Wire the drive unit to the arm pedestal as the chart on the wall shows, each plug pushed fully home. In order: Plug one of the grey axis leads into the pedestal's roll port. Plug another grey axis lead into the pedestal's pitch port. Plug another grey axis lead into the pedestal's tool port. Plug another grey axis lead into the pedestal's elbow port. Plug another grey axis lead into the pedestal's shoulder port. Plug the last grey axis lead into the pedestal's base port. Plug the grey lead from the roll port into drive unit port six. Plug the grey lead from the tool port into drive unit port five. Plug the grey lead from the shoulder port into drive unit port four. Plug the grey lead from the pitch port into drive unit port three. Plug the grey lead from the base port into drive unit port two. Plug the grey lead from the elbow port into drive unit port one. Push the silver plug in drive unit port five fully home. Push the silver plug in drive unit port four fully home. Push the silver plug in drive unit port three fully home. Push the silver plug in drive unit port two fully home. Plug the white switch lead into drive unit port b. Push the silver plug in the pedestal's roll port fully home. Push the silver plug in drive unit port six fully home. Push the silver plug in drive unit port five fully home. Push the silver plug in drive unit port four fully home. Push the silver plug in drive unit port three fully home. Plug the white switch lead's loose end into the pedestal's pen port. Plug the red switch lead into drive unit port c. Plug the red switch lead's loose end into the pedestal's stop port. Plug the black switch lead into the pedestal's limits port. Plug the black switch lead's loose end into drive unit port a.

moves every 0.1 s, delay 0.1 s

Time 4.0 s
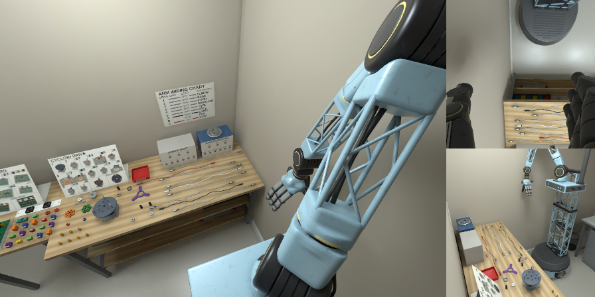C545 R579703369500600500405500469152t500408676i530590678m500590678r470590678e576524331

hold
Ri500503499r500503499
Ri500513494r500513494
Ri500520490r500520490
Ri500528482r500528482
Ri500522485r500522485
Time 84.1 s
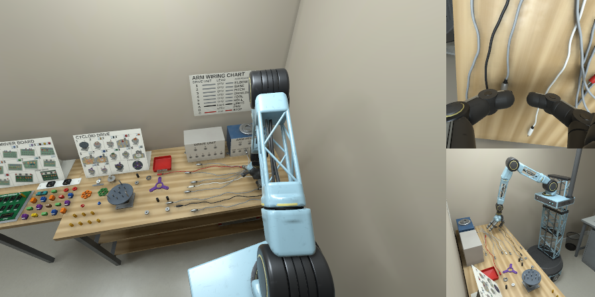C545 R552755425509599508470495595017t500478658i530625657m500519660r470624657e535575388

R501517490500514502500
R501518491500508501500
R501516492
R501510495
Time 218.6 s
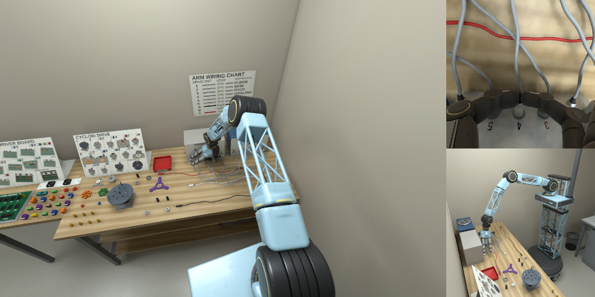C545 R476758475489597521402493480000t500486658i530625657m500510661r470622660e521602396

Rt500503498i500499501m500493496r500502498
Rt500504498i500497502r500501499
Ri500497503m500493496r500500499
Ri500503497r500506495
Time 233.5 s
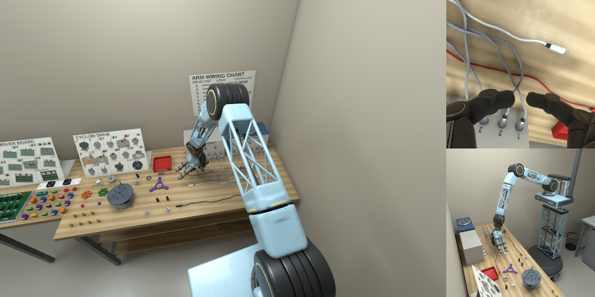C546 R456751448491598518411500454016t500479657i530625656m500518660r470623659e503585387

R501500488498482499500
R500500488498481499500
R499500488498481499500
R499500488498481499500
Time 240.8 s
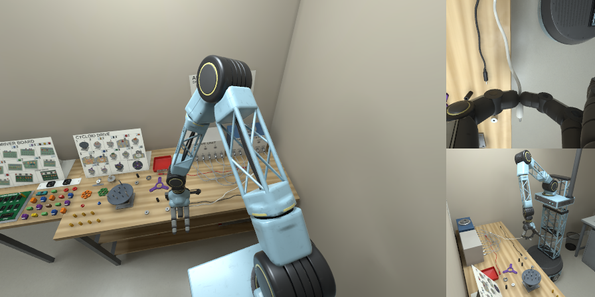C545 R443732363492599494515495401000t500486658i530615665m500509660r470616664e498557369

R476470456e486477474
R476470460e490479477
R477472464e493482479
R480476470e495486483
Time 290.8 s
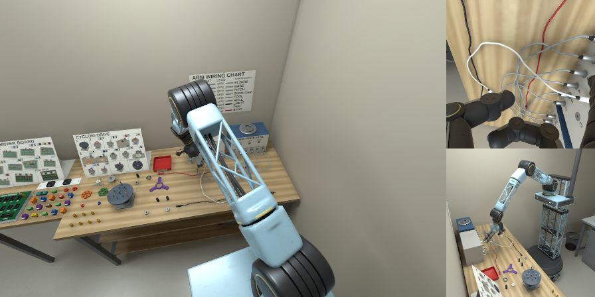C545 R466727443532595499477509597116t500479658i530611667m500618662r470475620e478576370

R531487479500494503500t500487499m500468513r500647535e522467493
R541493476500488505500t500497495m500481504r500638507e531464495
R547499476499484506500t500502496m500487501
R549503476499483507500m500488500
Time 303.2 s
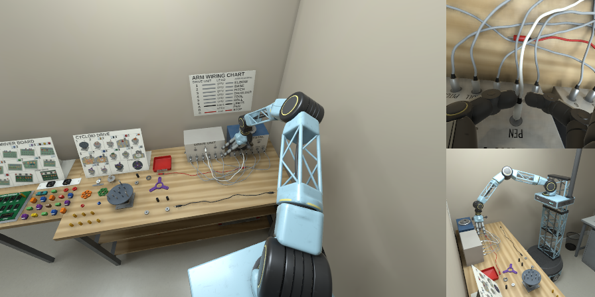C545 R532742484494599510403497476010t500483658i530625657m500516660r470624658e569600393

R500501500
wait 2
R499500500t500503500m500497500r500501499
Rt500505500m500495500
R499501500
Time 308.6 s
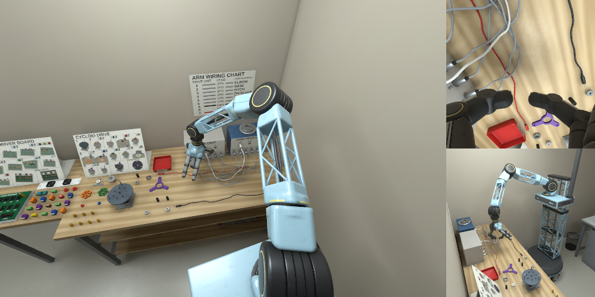C545 R457732443492600494472493404022t500476658i530625657m500522660r470624657e540593395

R450510504499480500500
R452514508499481500500
R453517512499481500500
R455520514499481500500
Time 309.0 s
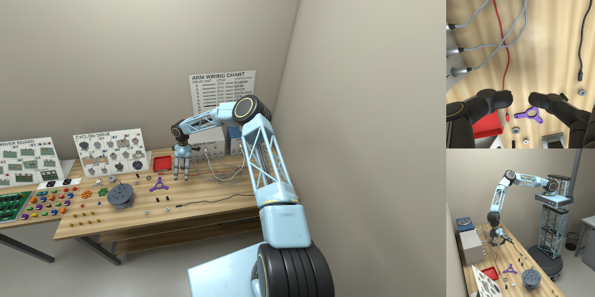C545 R437737444495599490500490400022t500476658i530625657m500522660r470624657e524607398

R459526516500486500500
R465534518501493500500
R474538517
R485539514
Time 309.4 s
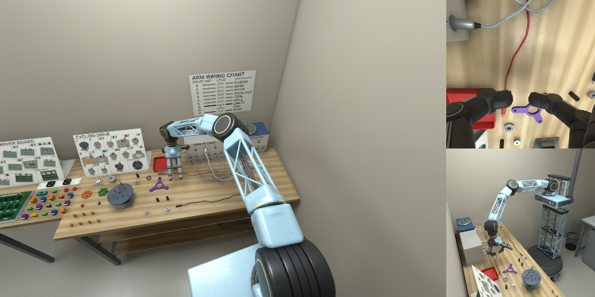C545 R420747450498599487520488403022t500476658i530625657m500522660r470624657e505627396

R494533512502501501500
R499526508
R500516506
hold
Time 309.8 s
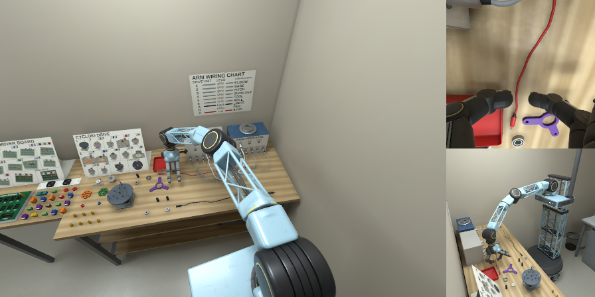C545 R416761455498599488520488403022t500476658i530625657m500522660r470624657e495642392

R500502501
hold
hold
R501505499t500501500m500498500
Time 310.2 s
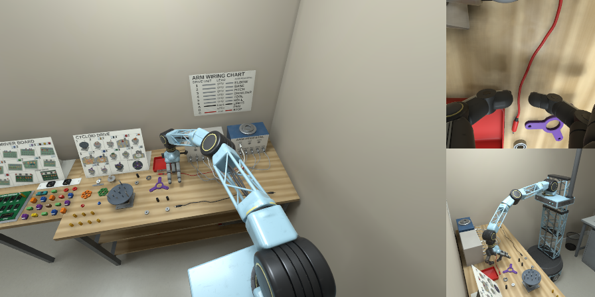C545 R416763455497599489520489403022t500476658i530625657m500522660r470624657e494643392

R502511497m500499500
R502516497t500504498i500498501m500493497r500498502
R501516498t500501500i500500499m500499500r500501500
R501513499i500501499
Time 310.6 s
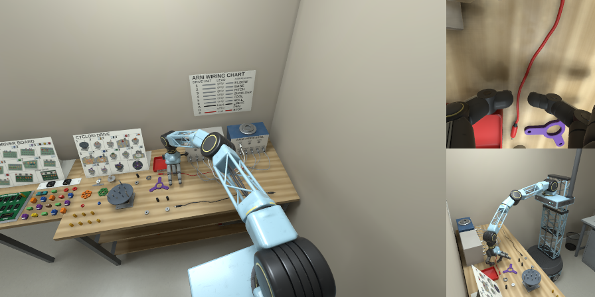C545 R417767455497599489520489403019t500477657i530624658m500520660r470624657e494645391

R501510499t500506498i500498502m500491496r500497503
R500505500t500500501i500501500m500499501r500499500
Rt500501500m500498500r500499500
Rt500499502m500504503r500502498
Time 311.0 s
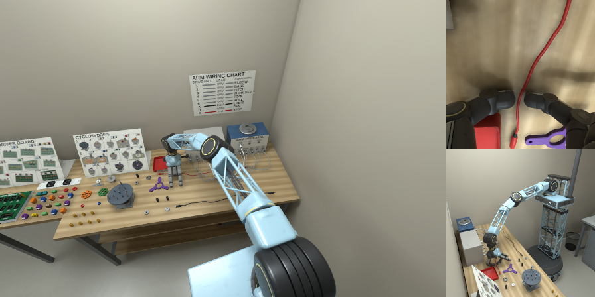C545 R417771454497599489520489403009t500481656i530623658m500514658r470623659e493649391

hold
Rm500502501
Rt500502501m500496500
Rt500505501m500495500
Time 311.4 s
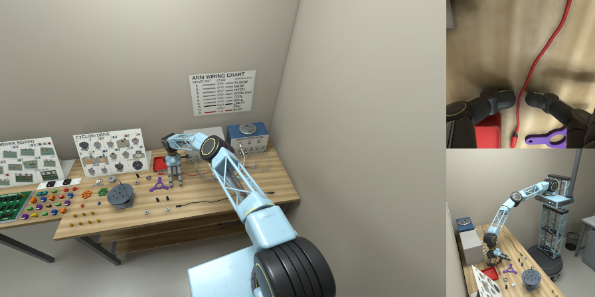C545 R417771454497599489520490403013t500481657i530625657m500517660r470625656e493649391

Rm500495500
Rt500504500m500495500
Rt500504500m500495500
Rm500495500
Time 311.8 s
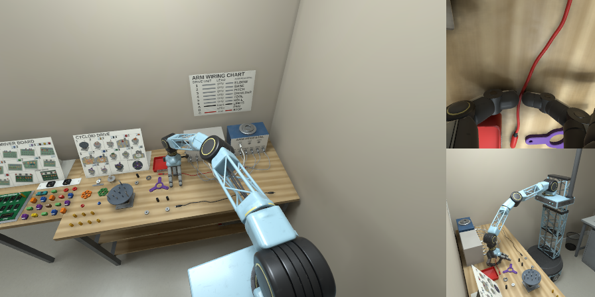C545 R417771454497599489520490403001t500486658i530625657m500510660r470625657e493649391

Rt500504500m500496500
Rt500504500m500495500
Rt500504500m500494500
Rt500502500m500499499
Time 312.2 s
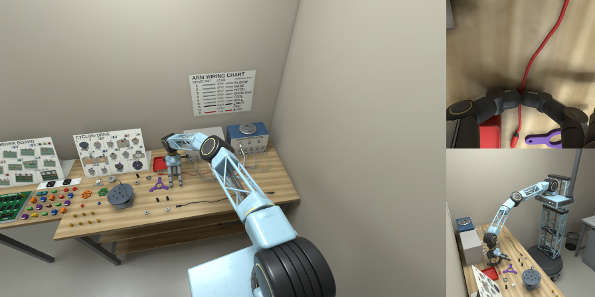C545 R417770454497599489520490403000t500488659i530625657m500508661r470625657e493648391

Rt500507496i500498502m500488493r500497503
Rt500513491i500495505m500478485r500493506
Rt500518487i500492507m500471478r500493506
Ri500492507r500492506
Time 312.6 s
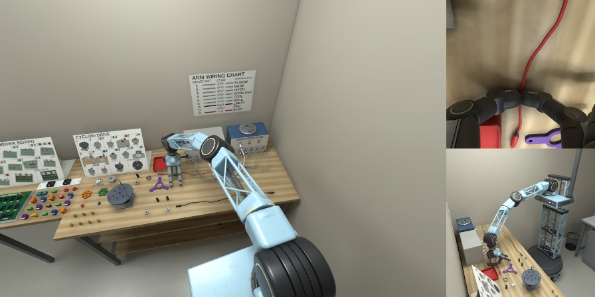C545 R417770454497599489520490403000t500489659i530621661m500508661r470620661e493648391

R500501500i500492506r500492506e502504500
R500498500i500491506r500492506
R500495500i500493505r500492505
R500491500i500492505m500471478r500492505
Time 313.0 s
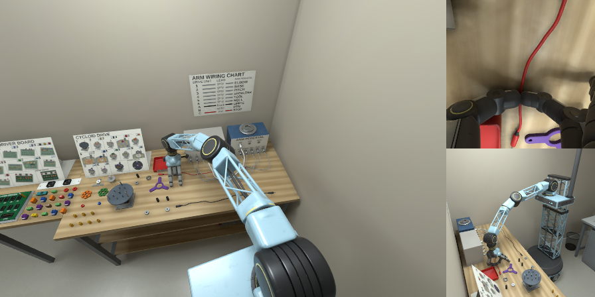C545 R417770454497599489520489403000t500489659i530611668m500508661r470612667e494649391

R501491500i500492505r500492505
Rt500519486r500492505
Ri500495503m500471477r500492505
Ri500496502r500494503
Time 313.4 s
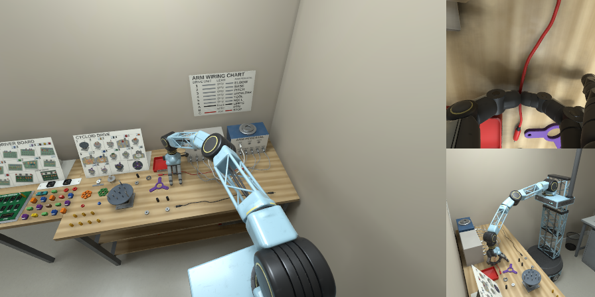C545 R417768454497599489520490403000t500489659i530603673m500508661r470601674e495647392

hold
hold
Ri500498501r500498500
Ri500498501r500498501
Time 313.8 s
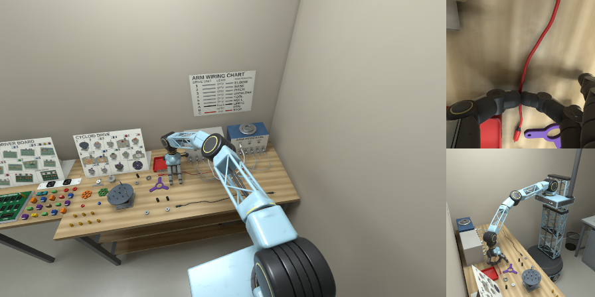C545 R417768454497599489520489403000t500489659i530600674m500508661r470597675e495647391

Rr500497501
hold
Ri500498500
hold
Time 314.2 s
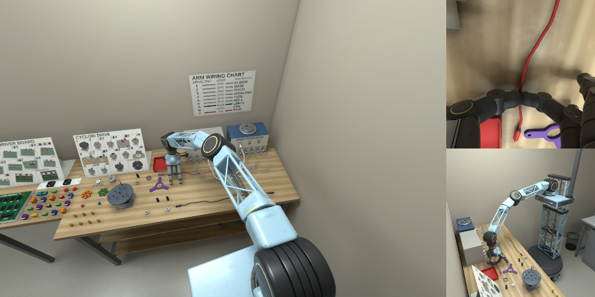C545 R417768454497599489520489403000t500489659i530598675m500508661r470594676e495647391

Ri500498501
Ri500498501
hold
R504496499
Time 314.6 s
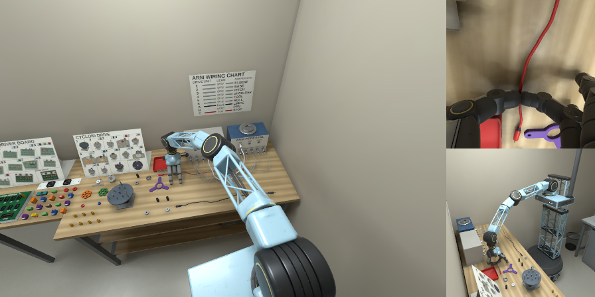C545 R417768454497599489520489403000t500489659i530595676m500508661r470594677e495647391

R510490498
R519485495
R527484490500498500500
R532486485499496500500
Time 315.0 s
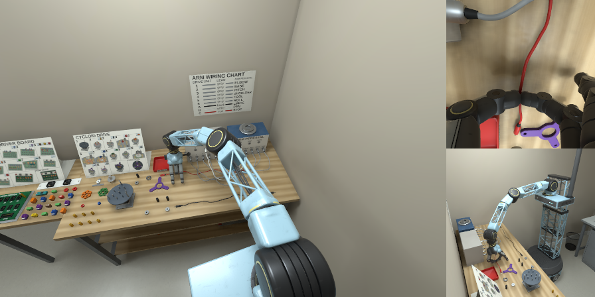C545 R422764453497599489520490402000t500489659i530595676m500508661r470594677e500641394

R533488482499494500500
R532491479499493500500
R530493476499492500500e534478506
R529497474499492500500
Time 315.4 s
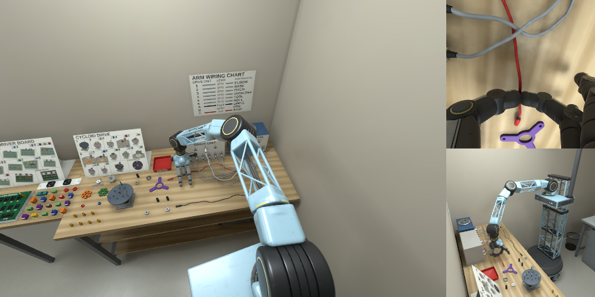C545 R435759445498599489528490405000t500489659i530595676m500508661r470594677e515628398

R528501473499492499500
R527507478499494499500
R524515487
R521519496499499500500
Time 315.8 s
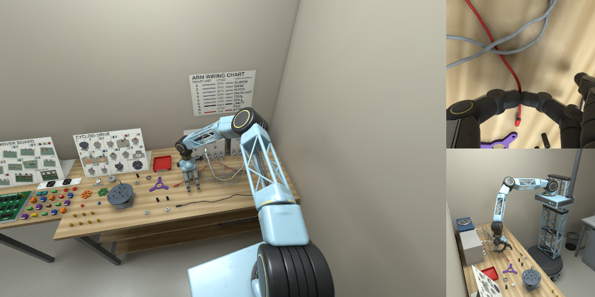C545 R447761436499599489537490408000t500489659i530595676m500508661r470594677e528620400

R515518501
R508512502
hold
R501501500
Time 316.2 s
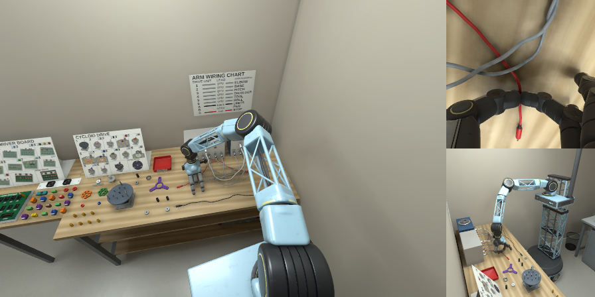C545 R451767436499599488538489408000t500489659i530595676m500508661r470594677e530624400

hold
hold
hold
hold
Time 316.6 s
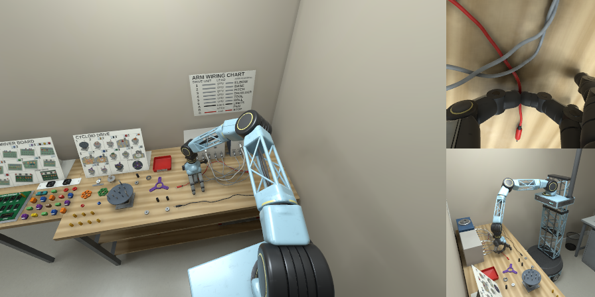C545 R451767436499599488538489408000t500489659i530595676m500508661r470594677e530623400

hold
hold
hold
hold
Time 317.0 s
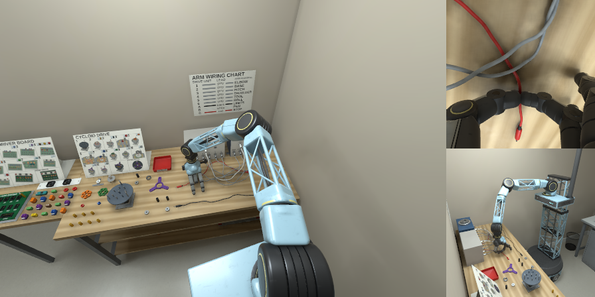C545 R451767436499599488538489408000t500489659i530595676m500508661r470594677e530623400

hold
hold
hold
hold
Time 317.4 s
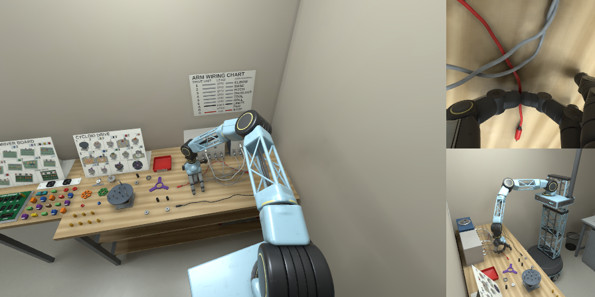C545 R451767436499599488538489408000t500489659i530595676m500508661r470594677e530623400

hold
hold
hold
R500502500t500516488i500503499m500474480r500504498
R500504500t500507493i500514492m500487489r500515492
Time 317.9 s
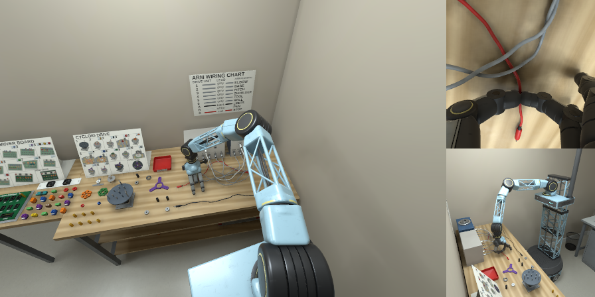C545 R451767436499599488538489408000t500489659i530595676m500508661r470594677e530623400

Rt500495498i500517491m500504497r500526484
Rt500491499i500521487m500511499r500521487
Rt500490500i500518487m500512500r500515489
R500499500i500513490r500509493
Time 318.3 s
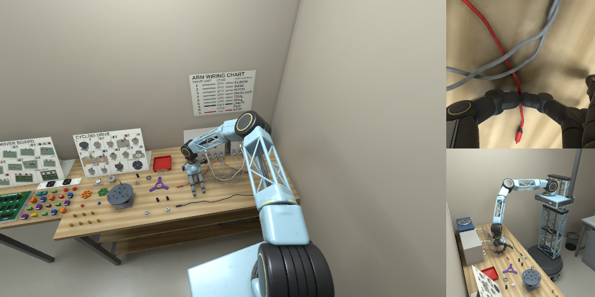C545 R451768436499599488538489408001t500486657i530612667m500510659r470616664e530624400

R497494499t500497500m500503500r500506495
R494487498e500494500
R491474496501500501500i500501499e503482499
R488465494501500502500e503473498
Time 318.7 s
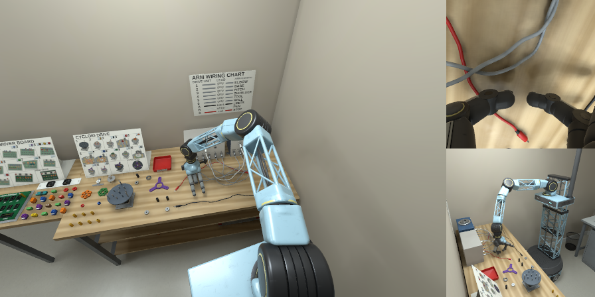C545 R450764435499599488538489408016t500479657i530624657m500519660r470624657e530621400

R475469488502500502500e493476497
R464484482502500502500
R465507482501501502500
R477522489501501502500
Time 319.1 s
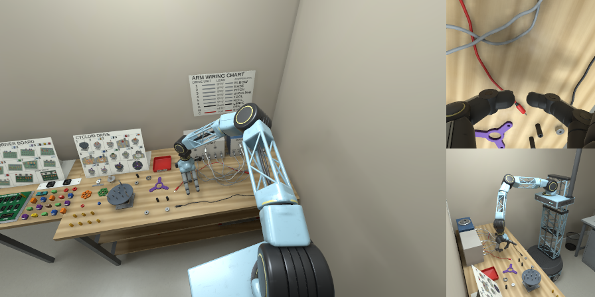C545 R440755431496599491538493408016t500479657i530625657m500519660r470624657e527615399

R490527494
R496522498
R498512500
hold
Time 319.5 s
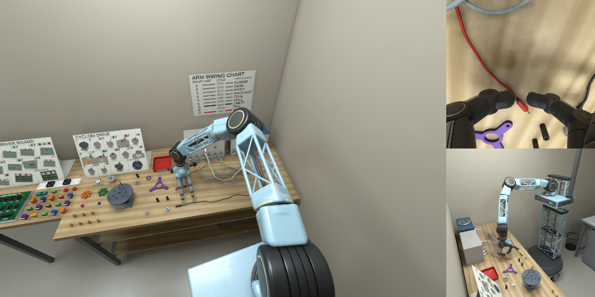C546 R434763428495600491537494407016t500479658i530625657m500519660r470624657e521620399

hold
hold
hold
R498500500500493501500
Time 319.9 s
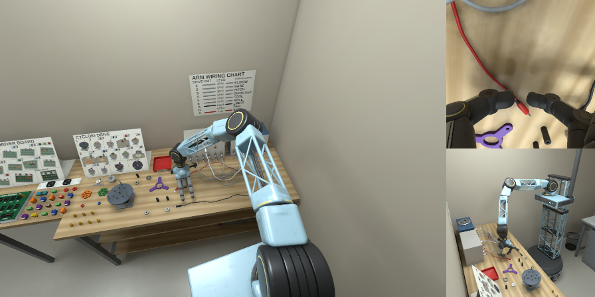C545 R434764428495600492537494407016t500479658i530625657m500519660r470624657e521621399

R495500499500486501500
R492500499500482500500
R492500500500482500500
R492500500500482500500
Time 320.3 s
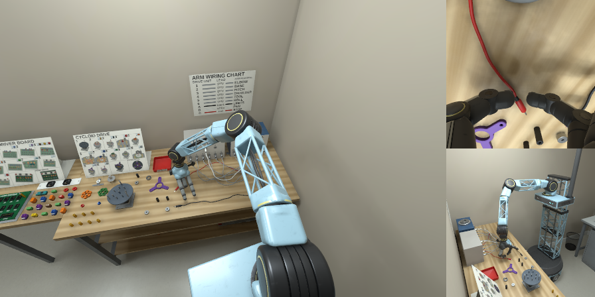C545 R431764428496599490557494418016t500479658i530625657m500519660r470624657e519624399

R493500499500482500500e496511500
R491500499500484500500
R492501500500487500500
R495501499500492500500
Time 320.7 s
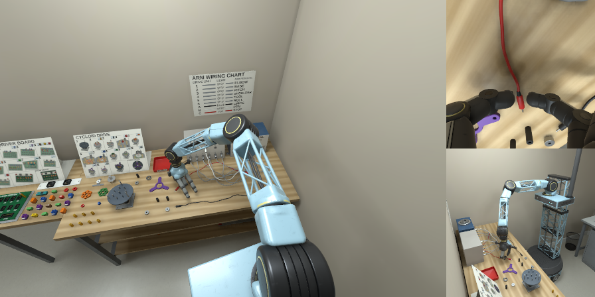C545 R429765427498599489572494431016t500479658i530625657m500519660r470624657e518627399

hold
hold
hold
hold
R500508500
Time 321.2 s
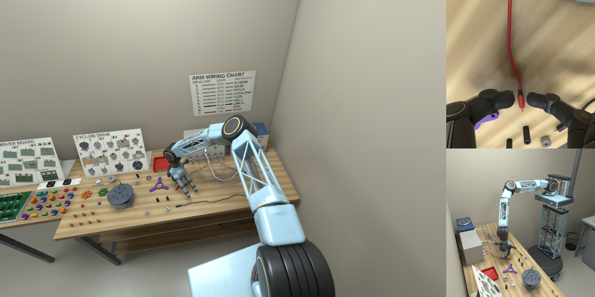C545 R428765427499599489576494435016t500479658i530625657m500519660r470624657e517628399

R500515499
R498517497
R497513496
hold
